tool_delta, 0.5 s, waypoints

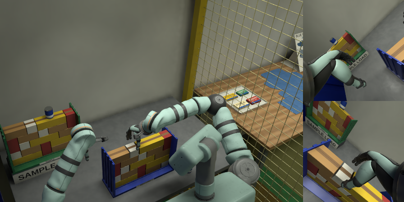R -30 953 1024, -12 99 -7, -55 0 84, 62, tips 12 2 104, 18 76 105, 3 77 105. L -225 912 912, 7 100 5, 52 0 -85, 62, tips 13 -2 105, 18 -76 106, 3 -76 105. Base. Camera 1188, 3 58 82, 100 -5 0

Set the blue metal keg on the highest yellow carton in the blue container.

R406468453503501482490t500505500i500495500m500495500 L501500500500500500501t500500500i500499500m500500500 B500500500
